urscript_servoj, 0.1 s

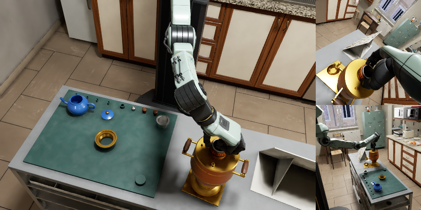R joints -19 64 45 36 -97 -68, 724 358 287, 0 0 -100, -10 100 0, 54, tips 19 20 149, 30 92 150, 8 93 150, -13 50 71. Torso joints 691. Base. Camera 1274 298 1093, -61 -18 -77, -33 94 4
servoj([-0.3355, 1.1131, 0.7913, 0.6356, -1.6983, -1.1820])
rq_move(135)
set_thumb([0.019, 0.020, 0.149])
set_index([0.030, 0.092, 0.150])
set_middle([0.008, 0.093, 0.150])
set_ring([-0.013, 0.050, 0.071])
set_torso([0.691])
set_base([0.000, 0.000, 0.0000])

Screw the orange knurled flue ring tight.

servoj([-0.3389, 1.0483, 0.9291, 0.6023, -1.6817, -1.0326])
rq_move(168)
set_thumb([0.020, 0.032, 0.147])
set_index([0.030, 0.086, 0.149])
set_middle([0.008, 0.086, 0.148])
set_ring([-0.013, 0.051, 0.068])
set_base([0.000, 0.000, -0.0003])
